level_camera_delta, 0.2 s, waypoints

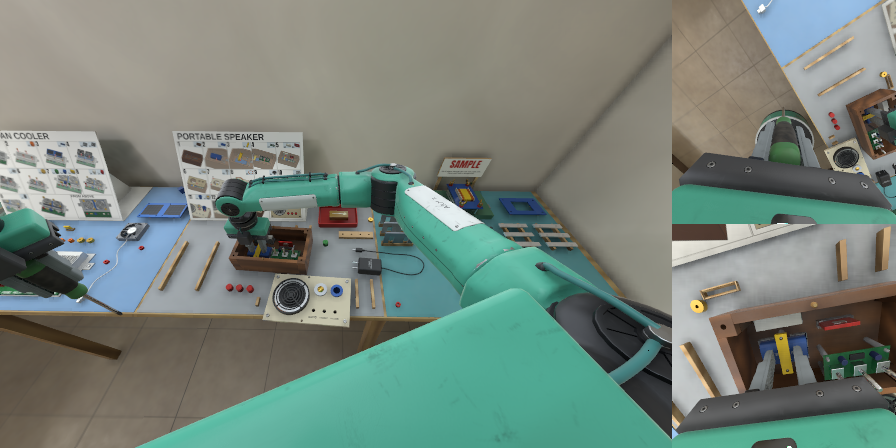R -240 572 401, 1 100 0, 100 -1 -7, 28. L -455 341 171, -3 100 2, 68 1 73, 29. Base. Head -20 49. Camera 613, 0 75 66, 100 0 0

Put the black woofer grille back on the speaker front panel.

R500498500 L500500500500500500471 E500500
